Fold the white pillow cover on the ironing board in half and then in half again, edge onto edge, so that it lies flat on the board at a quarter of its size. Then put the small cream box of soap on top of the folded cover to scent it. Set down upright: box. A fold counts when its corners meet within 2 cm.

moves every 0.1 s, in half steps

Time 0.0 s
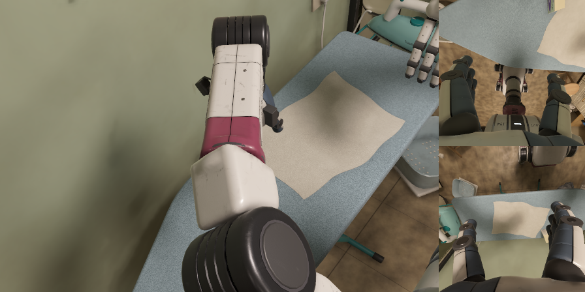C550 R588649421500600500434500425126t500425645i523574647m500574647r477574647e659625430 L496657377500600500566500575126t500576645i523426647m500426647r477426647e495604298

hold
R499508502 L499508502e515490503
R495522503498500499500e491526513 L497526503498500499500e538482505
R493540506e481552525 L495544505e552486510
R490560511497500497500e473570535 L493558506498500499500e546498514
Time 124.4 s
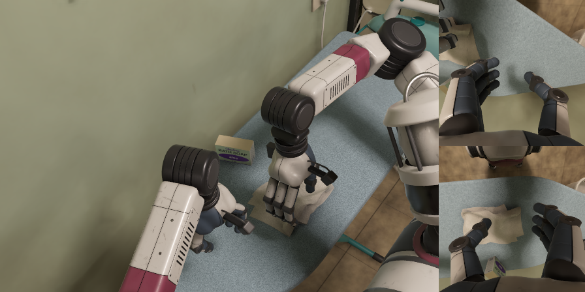C550 R518705382507599484434493425074t500453645i523545647m500545647r477545647e573661442 L477699362507599508435511425044t500532645i523470647m500470647r477470647e454661283

R502506500500498502500t500512500i500488500m500489500r500488500e499508502 L506506509501514498500t500488500i500512500m500512500r500512500
R502510500501498506500m500489500e501512506 L513512522503528495500t500488500i500512500m500512500r500512500
R501516498502496508500t500511500i500490500m500490500r500490500 L518520533505542495500t500488500i500512500m500511500r500511500
R503518495500494510500t500504499i500498499m500497499r500498499 L522522540506552492500t500492498i500504499m500505499r500505499
R505522495501494512500t500503500i500497500m500497500r500497500 L525524545506560490500t500497500i500503500m500503500r500503500e497528550
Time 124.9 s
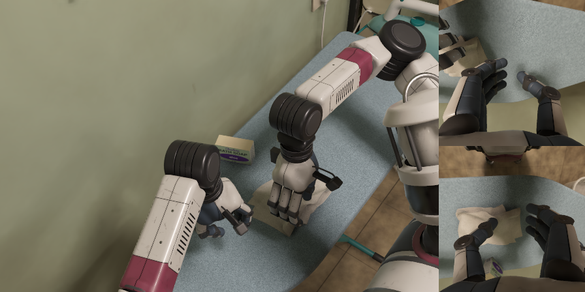C550 R518708381502599485437490423050t500465645i523533647m500533647r477533647e574663443 L481702368514599509416516447017t500518645i523483647m500484647r477484647e454664289

R505524495501494512500t500504499m500497499 L529528551506564490500t500492497i500505498m500505498r500505498e500532560
R503524497501492512500t500509498i500494499m500494499r500494499 L529530553505566488500t500483493i500510497m500510497r500510497e503532565
R503524497501492512500t500503500i500498500m500498500r500498500 L529530551503566487500t500498500i500501500m500502500r500502500e506532570
R503524497501492512500t500499501i500501500m500501500 L529530551501566487500t500493498i500504499m500504499r500504499e514530575
R503524497501494512500i500502500 L530532548501566487500t500508504i500496502m500495502r500495502e520528577
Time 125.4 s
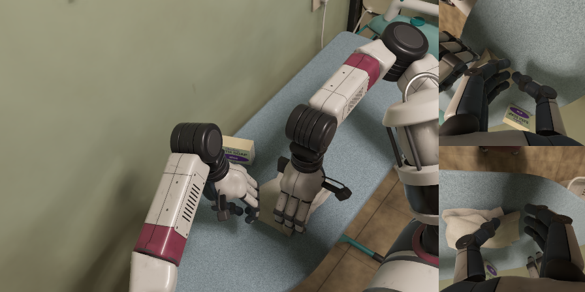C550 R519714380492599486444484419042t500470644i523530646m500529646r477530646e577667446 L489710382527596499404527504002t500509642i523489645m500490645r477490645e455672307

R501524498501494512500i500501500r500501500 L534536541499566488500e526514574
R502526500499492513500 L535542535498564490500e529504569
R500524502498492511500 L530540524498558492500e527494555
R502518500500494508500 L527534510496550493500e522498540
R501512498499496506500 L522526499497538495500e517502529
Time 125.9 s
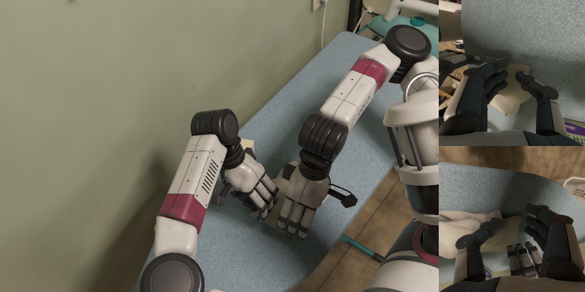C550 R519721379482597485451478416045t500468645i523531646m500531646r477531647e580671449 L498720389530593478425537555012t500515645i523486647m500486647r477486647e462674324

R500510500499498506500 L516522498497526497500e511500520
L508512500500514498500e506496509
hold
hold
hold
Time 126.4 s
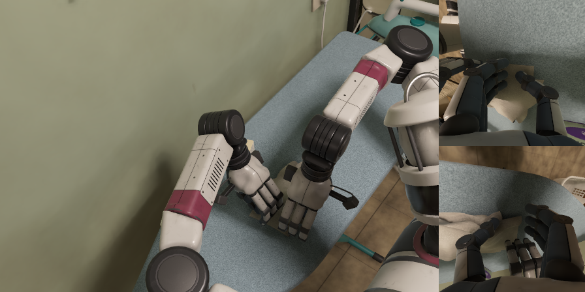C550 R519721380480597485452477415045t500468645i523531646m500531646r477531647e581672449 L500722389530592475431539561012t500515645i523486647m500486647r477486647e464674326

R500508500 L499508502
R502512500 L498512500
R504512499 L500512500
R502510500 L500508500
R500508500 L500506500
